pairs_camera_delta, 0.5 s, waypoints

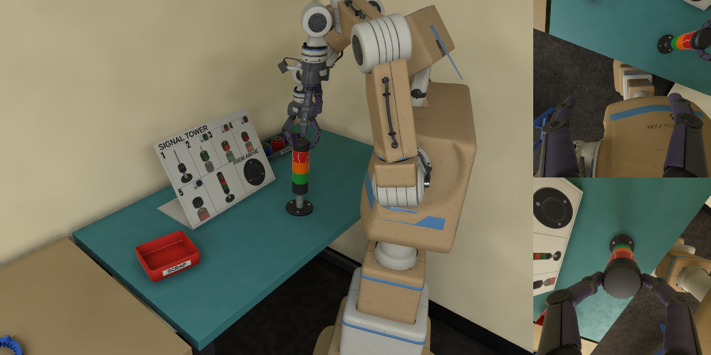R 112 -110 1394, 1 86 51, 96 12 -24, 47, tips 0 -32 145, 0 32 146. L 111 -144 1075, 1 86 51, 34 -48 81, 126, tips 0 75 146, 0 -74 147. Base. Camera 871, -1 -86 -51

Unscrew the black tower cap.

R: position x=-1 y=-1 z=-2 rotation rx=-0.7 ry=-52.6 rz=-31.3 grip=-15 thumb thumb_x=+0 thumb_y=+30 thumb_z=-11 index index_x=+0 index_y=-40 index_z=-17 | L: position x=+0 y=+0 z=-1 | base forward=+0 left=+0 turn_left=+0.0
